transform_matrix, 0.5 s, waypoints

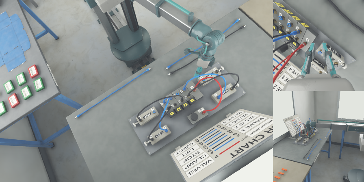R 883 94 91, 12 -32 -94, -56 76 -33, 21. Base. Camera 1158 -243 1066, -36 1 -93, 51 84 -19
matrix: -0.820 -0.559 0.124 0.883 -0.566 0.758 -0.322 0.094 0.086 -0.334 -0.938 0.091; gripper: 0.021
base: 0.000 0.000 0.000

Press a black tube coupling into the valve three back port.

matrix: -0.371 -0.928 -0.044 0.810 -0.763 0.332 -0.555 0.074 0.530 -0.172 -0.830 0.082
